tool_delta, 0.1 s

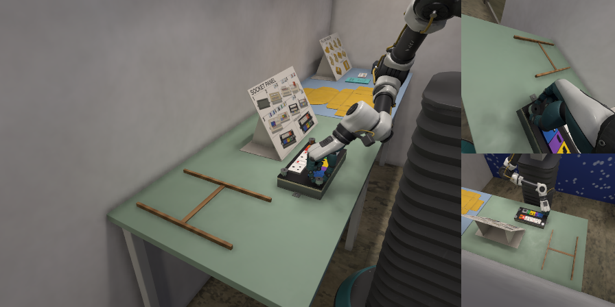R 252 530 779, -1 100 0, -100 -1 -3, 9, tips 15 29 125, 16 63 125, 7 44 70, -10 42 63, -22 41 57. Base. Camera 599, -2 48 87, 100 4 0

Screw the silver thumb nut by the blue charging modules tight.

R500500500500500500503t502496500i499504500m500500500l500500500 B500500500
